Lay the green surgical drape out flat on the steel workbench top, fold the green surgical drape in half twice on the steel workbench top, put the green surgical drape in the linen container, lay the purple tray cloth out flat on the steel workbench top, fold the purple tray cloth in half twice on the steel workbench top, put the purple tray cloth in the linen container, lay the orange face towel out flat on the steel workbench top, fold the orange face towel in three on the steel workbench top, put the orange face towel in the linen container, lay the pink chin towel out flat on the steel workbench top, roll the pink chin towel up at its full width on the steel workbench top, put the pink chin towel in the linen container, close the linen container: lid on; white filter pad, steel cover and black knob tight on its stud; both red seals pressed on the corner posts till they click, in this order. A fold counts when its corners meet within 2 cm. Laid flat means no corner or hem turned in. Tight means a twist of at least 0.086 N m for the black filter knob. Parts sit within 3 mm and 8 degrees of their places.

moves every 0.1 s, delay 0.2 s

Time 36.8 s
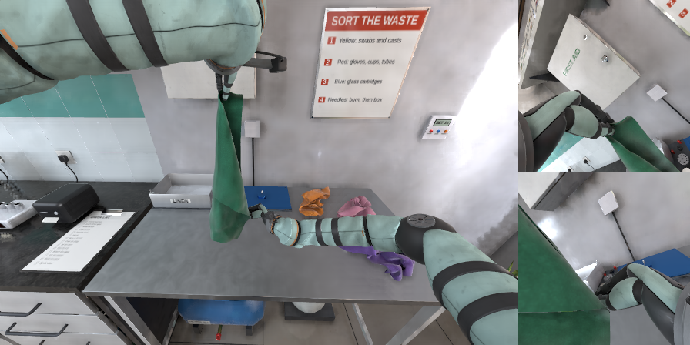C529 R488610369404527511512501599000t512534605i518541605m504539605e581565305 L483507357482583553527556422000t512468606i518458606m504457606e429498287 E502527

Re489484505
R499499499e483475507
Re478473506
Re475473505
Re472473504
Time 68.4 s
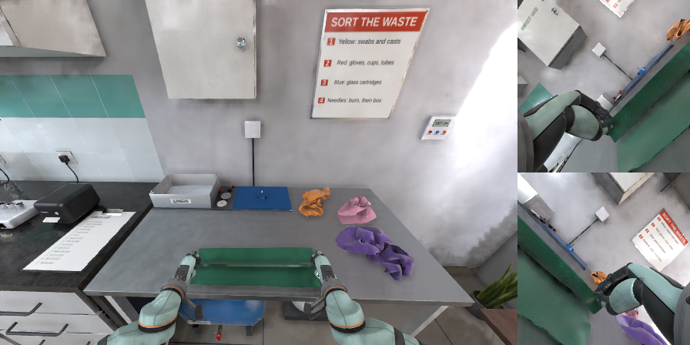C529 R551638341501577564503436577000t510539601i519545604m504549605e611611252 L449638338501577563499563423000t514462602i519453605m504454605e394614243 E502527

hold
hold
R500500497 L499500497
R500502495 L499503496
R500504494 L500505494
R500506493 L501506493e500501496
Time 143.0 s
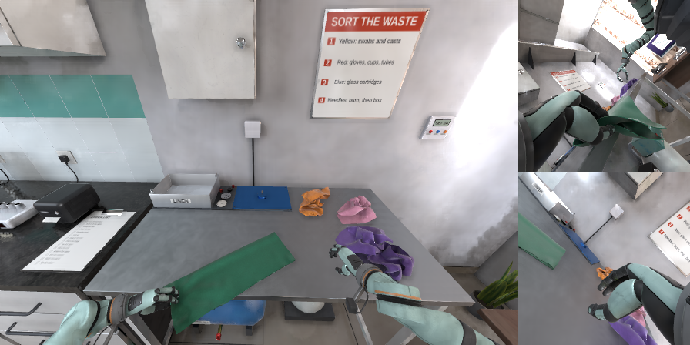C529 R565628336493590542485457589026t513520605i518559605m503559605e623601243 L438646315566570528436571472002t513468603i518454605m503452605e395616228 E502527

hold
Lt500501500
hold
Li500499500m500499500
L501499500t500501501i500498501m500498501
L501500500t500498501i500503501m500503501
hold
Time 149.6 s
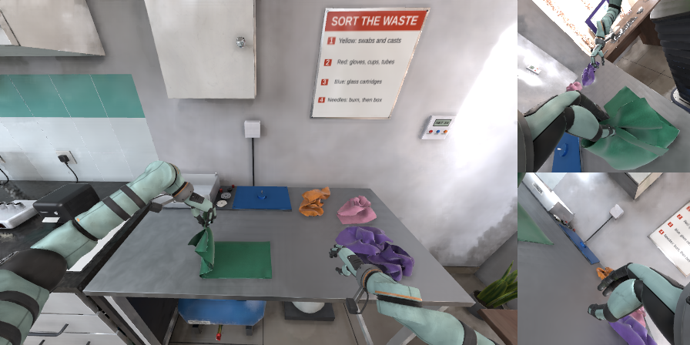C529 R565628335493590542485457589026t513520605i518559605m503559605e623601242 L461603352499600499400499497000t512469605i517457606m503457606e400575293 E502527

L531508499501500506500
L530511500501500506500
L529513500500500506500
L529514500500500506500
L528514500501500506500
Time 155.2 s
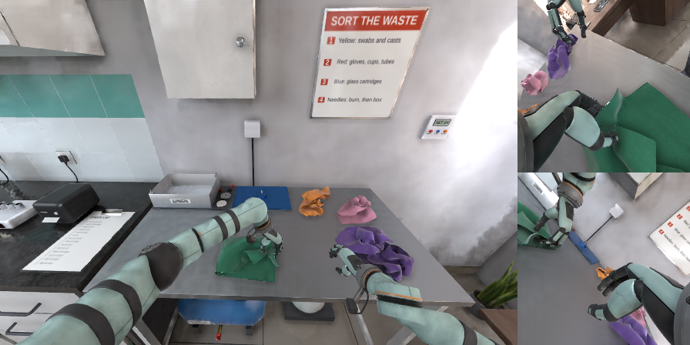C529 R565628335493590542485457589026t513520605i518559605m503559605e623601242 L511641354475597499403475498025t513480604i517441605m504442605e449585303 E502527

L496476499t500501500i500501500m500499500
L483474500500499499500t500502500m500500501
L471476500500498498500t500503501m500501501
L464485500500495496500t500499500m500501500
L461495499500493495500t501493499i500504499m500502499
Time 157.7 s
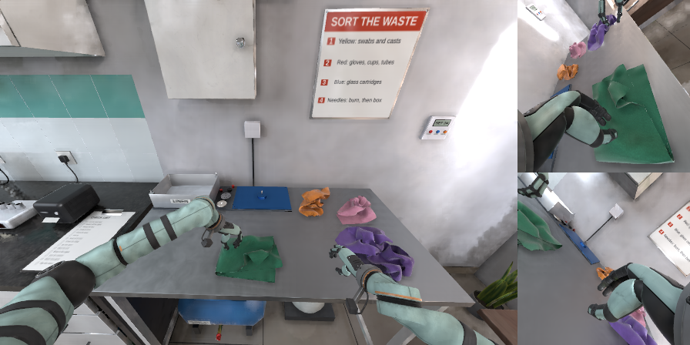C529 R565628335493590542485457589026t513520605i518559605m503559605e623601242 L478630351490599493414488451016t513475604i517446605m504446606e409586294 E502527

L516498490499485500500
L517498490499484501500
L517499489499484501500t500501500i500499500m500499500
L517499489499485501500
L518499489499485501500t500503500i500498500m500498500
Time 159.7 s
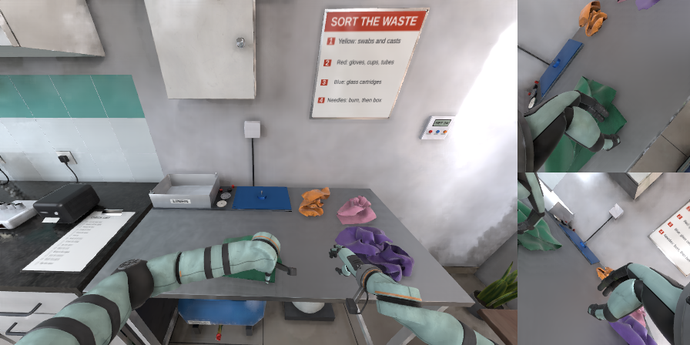C529 R565628335493590542485457589026t513520605i518559605m503559605e623601242 L509642332497597478488478403033t512484604i517437605m504437606e435594299 E502527

hold
hold
L499499499
hold
L499500499
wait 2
L499499499
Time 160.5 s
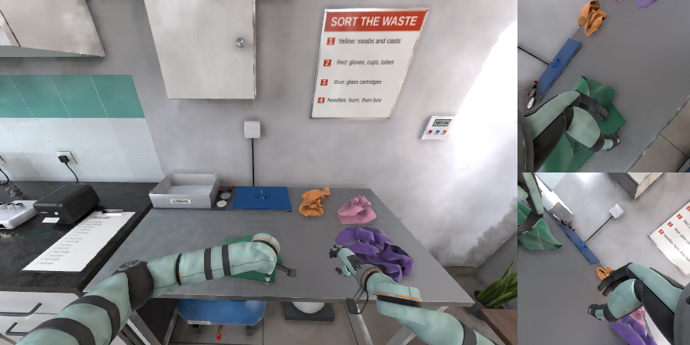C529 R565628335493590542485457589026t513520605i518559605m503559605e623601242 L509643332497597478488478403033t512484604i517437605m504437606e435594299 E502527

L499500499
L499500497500501500500
L498500494500502500500
L498500491500503500500
L497499489500505500500m500500499
L497499488500506500500i501500500
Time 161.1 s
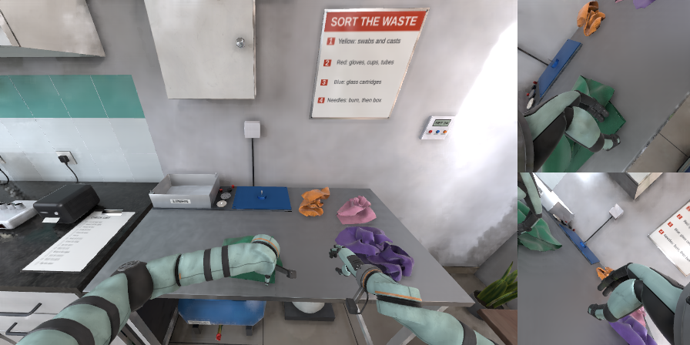C529 R565628336493590542485457589026t513520605i518559605m503559605e623601242 L509643331497598478487478403033t512484604i517438605m504438606e435594298 E502527

L497500488499506500500
L496499488499506500500
L495499488500506500500i500499500
L496500488500506500500m500500501
L495499488499506500500
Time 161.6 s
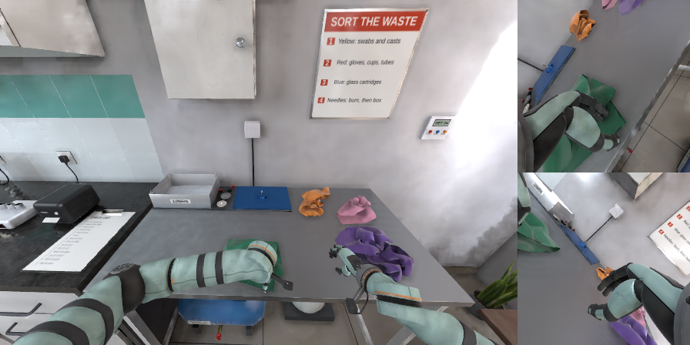C529 R565628336493590542485457589026t513520605i518559605m503559605e623601242 L508643325495598478477478405033t512484604i518438605m504438605e431595297 E502527

L494499489499506500500
L495500489500506500500
L494500489500507500500
L494499489499506500500
L495499492499505500500
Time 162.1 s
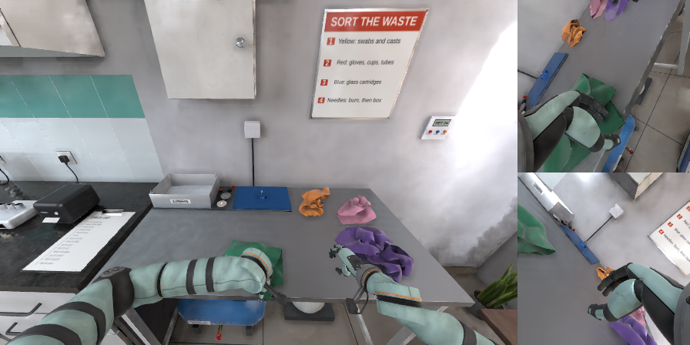C529 R565628336493590542485457589026t513520605i518559605m503559605e623601242 L505643320492598479466478409034t512484604i518437605m504438606e427596296 E502527

L496500494500503500500m500500499
hold
hold
L499499499i499499500
hold
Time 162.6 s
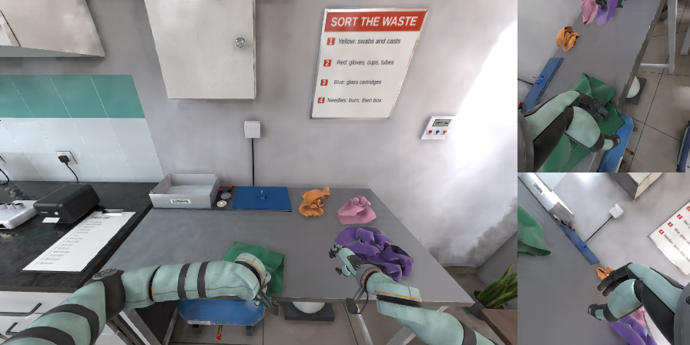C529 R565628336493590542485457589026t513520605i518559605m503559605e623601242 L503643316491598480459478412034t512484604i518437605m504438605e424596295 E502527

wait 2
L498491497
L496484494501501500500
L495487493505501498500i501500500
L496495491509501495500
L496499490512502493500
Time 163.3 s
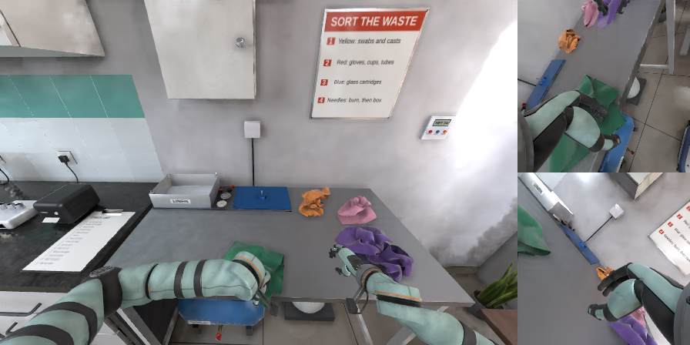C529 R565628336493590542485457589026t513520605i518559605m503559605e623601242 L502639314492598483458482411034t513484604i517437605m504438605e421595295 E502527

L495499490513502493500
L495500491514501493500
L496502492514501493500
L497502492514502493500
L497502493514502493500
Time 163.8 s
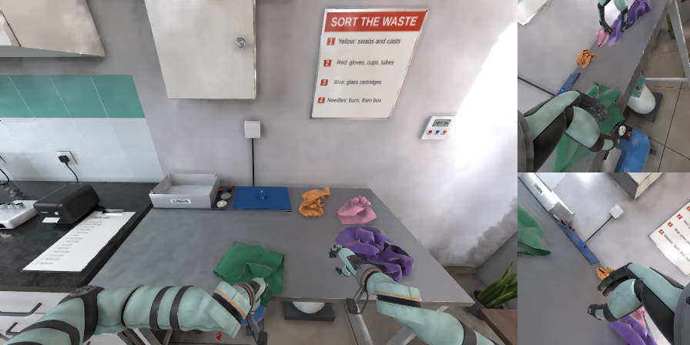C529 R565628336493590542485457589026t513520605i518559605m503559605e623601242 L501639311504600506455507411034t513484604i518437605m504438605e415600288 E502527

L497503494513502492500
L497503495514501492500e488507486
L498503495514501493500
L499504496514502493500t500499500i500502500m500501500
L498506498514502492500t500496500
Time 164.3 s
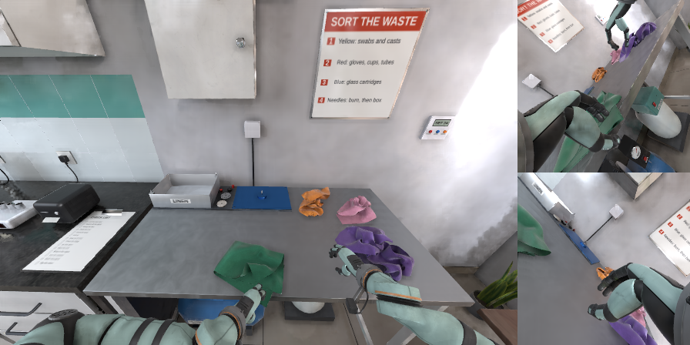C529 R565628336493590542485457589026t513520605i518559605m503559605e623601243 L500641309519592533455538419034t513484604i518437605m504438605e407606278 E502527

L498507498513502492500t500498500
L498509498513503492500t500498500
L498510499513503492500t501493499i500505499m500502500e497505490
L499508500512502493500t500499500i500503500m500503501e500505492
L500505501510502494500t500495499i500503500m500501500e502505494
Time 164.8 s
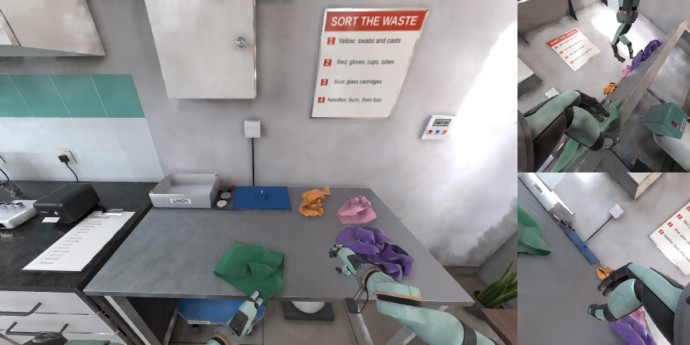C529 R565628336493590542485457589026t513520605i518559605m503559605e623601243 L500645309532579552459561432030t513481604i518439605m504439605e404609272 E502527

L503502503506501496500t499502501i500500501m500501501
L505501506m500501500
L506499510
L507499512t500501500
L507498510
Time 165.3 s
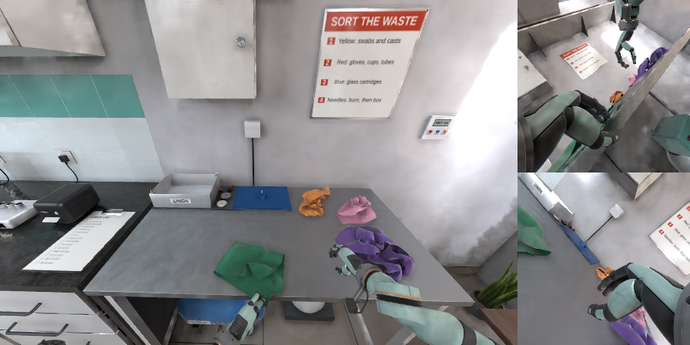C529 R565628336493590542485457589026t513520605i518559605m503559605e623601243 L502648312539570560462571441026t512480605i518442606m504441605e406611270 E502527

L504499506
L501499502
L500498500
hold
hold
L499498498t500498500i500502500m500502500
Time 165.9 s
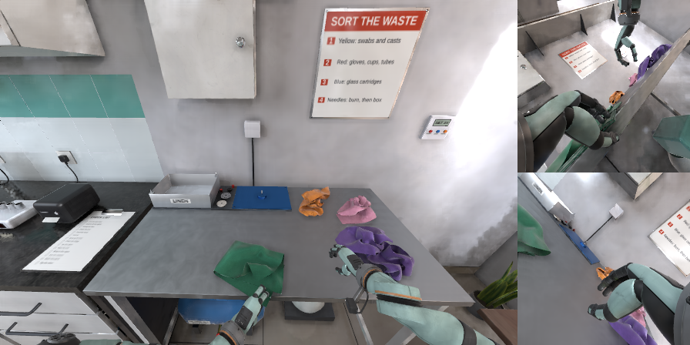C529 R565628336493590542485457589026t513520605i518559605m503559605e623601243 L505647316539570560462571441026t512480605i518442606m504441605e408611272 E502527

Lt501496499i500503499m500501499
L499498498t500498500i500503500m500502500
L499498497t500495500i500505500m500505500
Lm500504500
Lt500496500i500506500m500505500
Lt500496500i500506500m500505500
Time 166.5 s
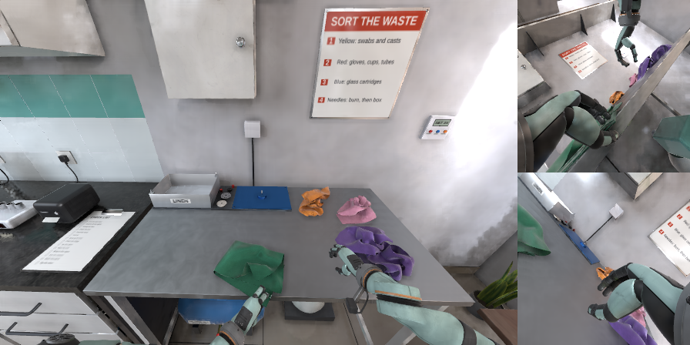C529 R565628336493590542485457589026t513520605i518559605m503559605e623601243 L504647315538570560462571441020t513477604i518445605m504444605e408611272 E502527

Lt500496500i500506500
Lt500496500i500507499m500505500
Lt500496500i500507499m500506500
Lt500496500i500507499
Lt500495500i499507499m500501499
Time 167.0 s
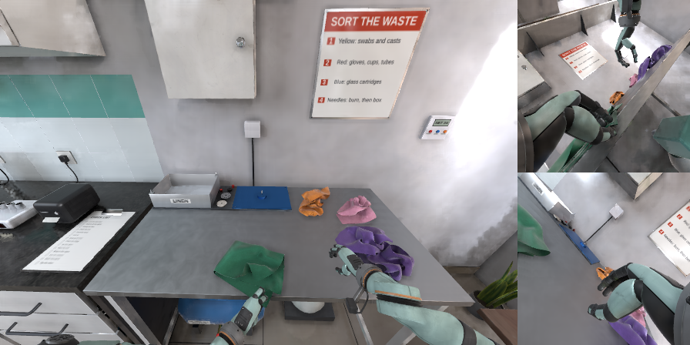C529 R565628336493590542485457589026t513520605i518559605m503559605e623601243 L504647315539570560462571441008t513471604i518452606m504449606e408611272 E502527

Lt500495500
L499501500t500494500i499503499
Lt500494500
Lt500492499m500501500
Lt501492497i500508497m500502499
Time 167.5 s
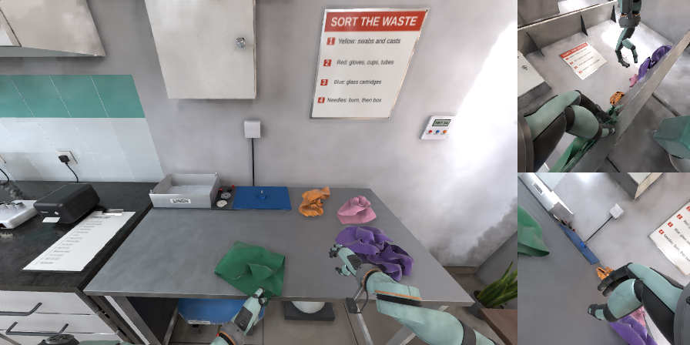C529 R565628336493590542485457589026t513520605i518559605m503559605e623601243 L504647315539570560462571441002t513467605i518455606m504449606e408611272 E502527

Lt502485495i499513495m500506498
Lt502478491i498517492m500508497
Lt502476491i497517493m500508498
hold
hold
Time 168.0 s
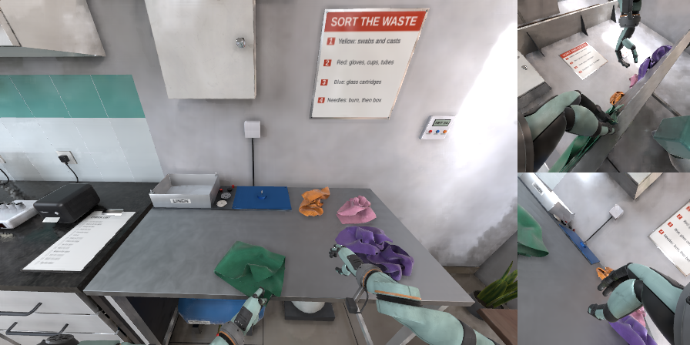C529 R565628336493590542485457589026t513520605i518559605m503559605e623601243 L504647315539570560462571441000t512467606i519457606m504450605e408611272 E502527

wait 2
Lm500506497
L499499500
L498493501
L497484502e496492507
L496474503e493487510
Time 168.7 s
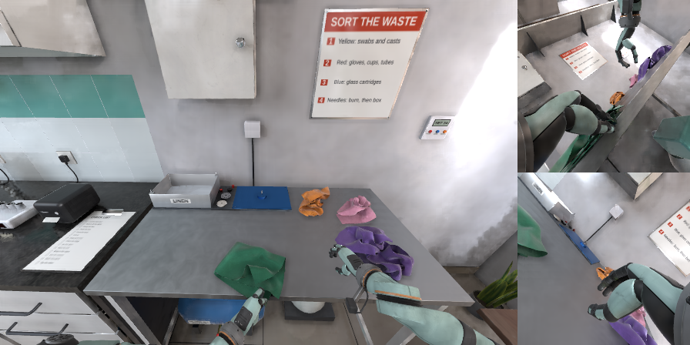C529 R565628336493590542485457589026t513520605i518559605m503559605e623601243 L504646315539570560462571441000t513465606i519457606m504453605e408611272 E502527

R499498499500500501500 L495467505500501500500
R499497499499498503500 L494466507499503501500
R499494500498497504500 L493467508498504502500
R498490502497496504500 L492467509498504502500e487471517
R497487503497496504500 L492468511498504502500e487466518
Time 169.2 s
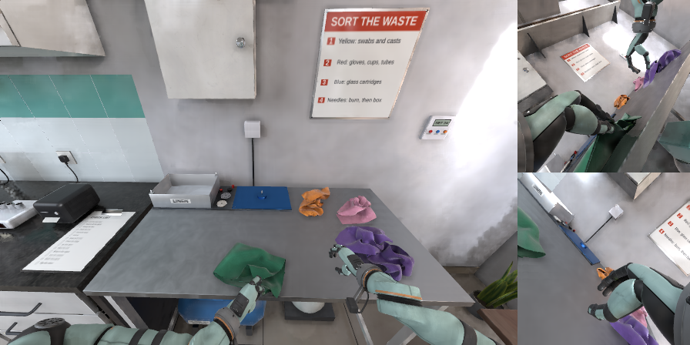C529 R565627336489591541484458589026t513520605i518559605m503559605e625599243 L502631318539572558460570441000t512465606i519457606m503455604e402601278 E502527

R496483504497496505500 L491469513497505502500
R495480504497496505500 L490468513497505503500
R494478505498496505500 L489468513497505503500
R493476506498495505500 L490468514497505502500
R493475506497495505500 L490468514497505502500e490456507
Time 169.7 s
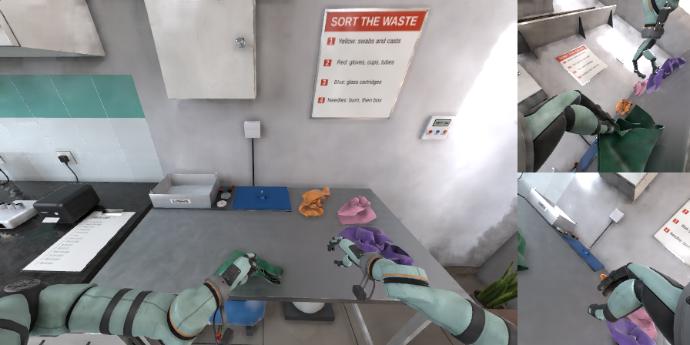C529 R563621338480591535482461590026t513520605i518559605m503559605e628591248 L497616324540576551452565441000t512465606i519457606m503455604e396585285 E502527

R493475506497496505500 L490468514497505502500e491455505
R492476505497496505500 L490469514497504503500e492457502
R492477505497496505500 L490469514497504503500e494458499
R492477505497496505500 L490467513497505502500e495458496
R492479504497496506500t500499500i500501500m500501500 L491467512498505502500e496460495
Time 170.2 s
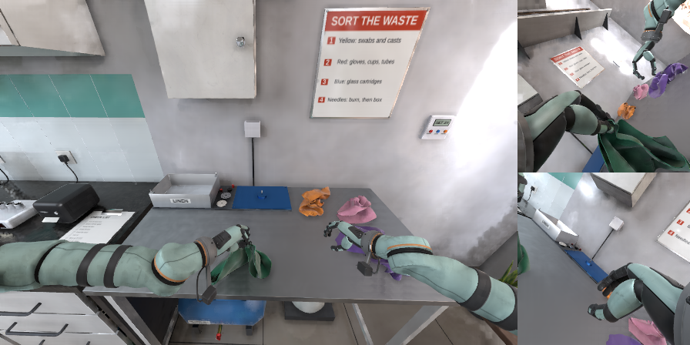C529 R558608341468591528478464591026t513520605i518559605m503559605e630580255 L492599332541581543444559442000t512465606i519457606m503455604e390561287 E502527

R492480504498496506500 L491468512499504502500
R492479505498497507500t500498500 L492467512499504502500
R492480505497498507500i500501500m500501500 L492467512499504502500
R491481505497497507500i500501500m500501500 L492468511498504501500
R489480504497497507500m500501500 L491468511498504501500
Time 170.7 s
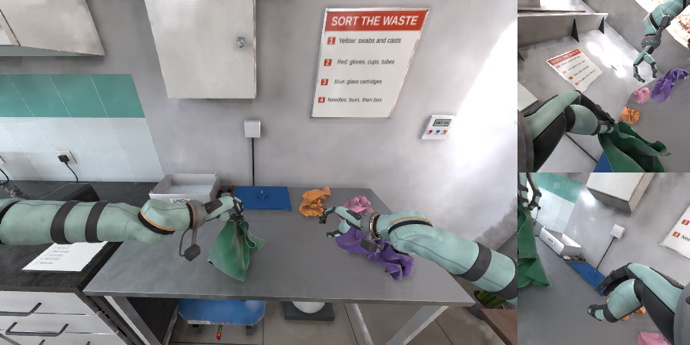C529 R554597344457588521475466591028t513519605i518560605m503560605e630573261 L487582339541584536436555445000t512465606i519457606m503455604e389540285 E502527

R489480504497498507500t500498500i500502500m500502500 L491468511499504502500
R489480504498498507500 L492468511499504502500
R488480505498497507500m500502500 L492468512499504502500
R488480505497497507500i500501500 L492467512499503502500
R488480505497498507500t500498500i500501500m500501500 L492467512499503502500e527462489
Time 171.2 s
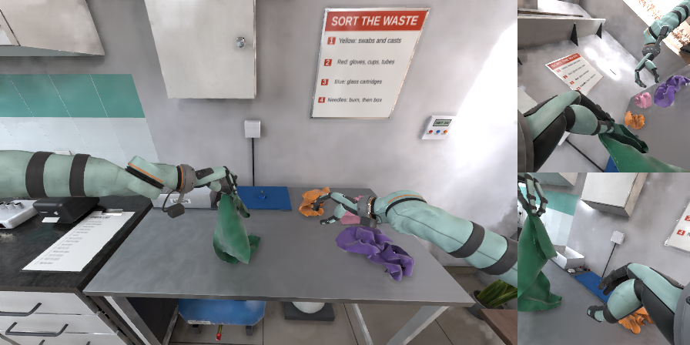C529 R548587347445582513475469592032t513517605i518562605m503562605e628570266 L483565346542586530431551449000t512465606i519457606m503455604e394517279 E502527

R487480505498498507500i500501500m500501500 L491467511499504502500e523473492
R487482504498498507500i500501500 L492470509499503502500e517482495
R490486503498498505500 L494478507499502502500e509491499
R493490501499499503500 L496486504e504497501
hold
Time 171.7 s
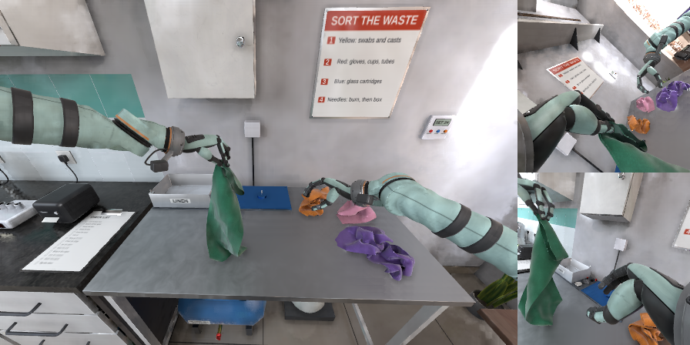C529 R540576350433574505475471592035t513515605i518563605m503563605e624568274 L478547353541588525426548453000t512465605i519457606m503455604e407497273 E502527

hold
L500498498
hold
hold
hold
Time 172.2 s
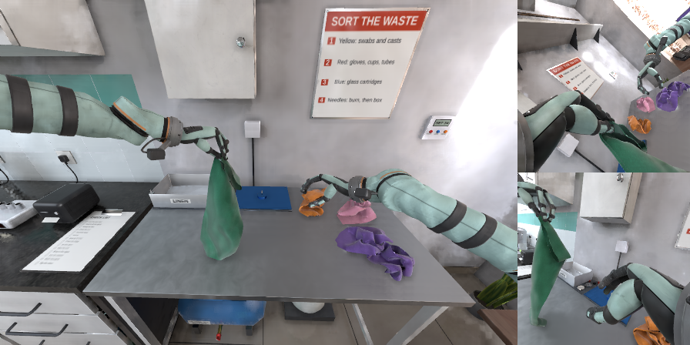C529 R539575351432573504475471592036t513515605i518563605m503563605e623569274 L477545354540588525425547454000t512465605i519457606m503455604e407497273 E502527

hold
hold
hold
hold
hold
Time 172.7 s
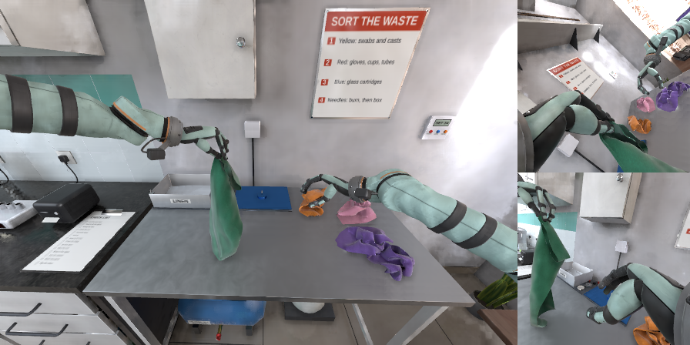C529 R539575351432573505475471592036t513515605i518563605m503563605e623569274 L477545354540588525425547453000t512465605i519457606m503455604e407497273 E502527

hold
hold
hold
hold
hold
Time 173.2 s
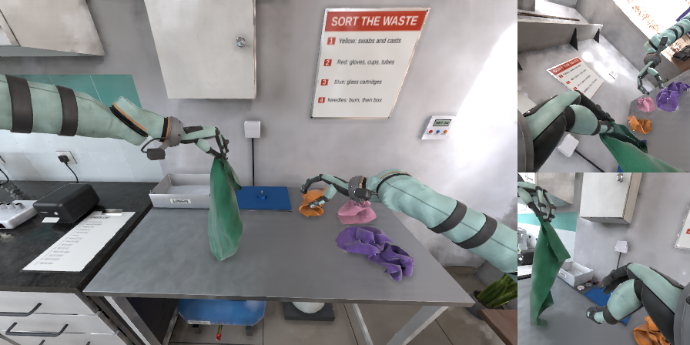C529 R539575351432573505475471592036t513515605i518563605m503563605e623569274 L477545354540588525425547453000t512465605i519457606m503455604e407497273 E502527

hold
hold
hold
hold
hold
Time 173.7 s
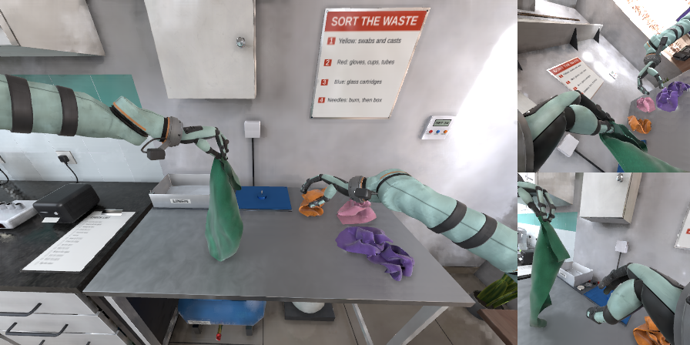C529 R539575351432573505475471592036t513515605i518563605m503563605e623569274 L477545354540588525425547453000t512465605i519457606m503455604e407497273 E502527

hold
hold
hold
hold
hold
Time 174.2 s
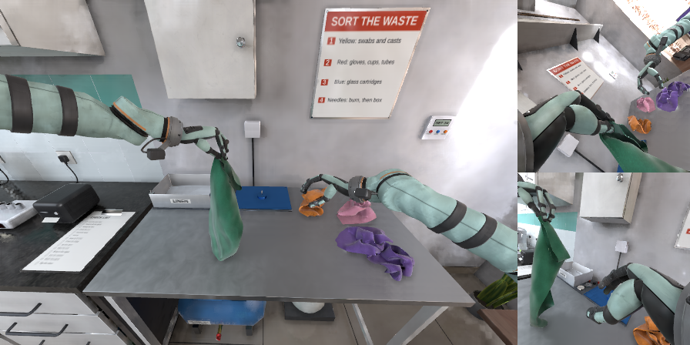C529 R539575351432573505475471592036t513515605i518563605m503563605e623569274 L477545354540588525425547453000t512465605i519457606m503455604e407497273 E502527

hold
hold
hold
hold
hold
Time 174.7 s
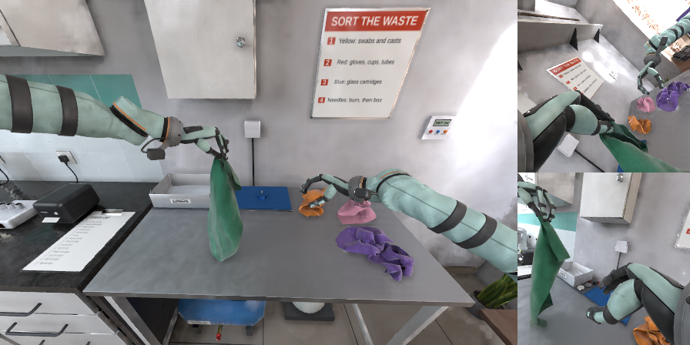C529 R539575351432573505475471592036t513515605i518563605m503563605e623569274 L477545354540588525425547453000t512465605i519457606m503455604e407497273 E502527

hold
L499498499500498500500
L499497499500494500500
L499496498500489500500e499497494
L500495497501486500500
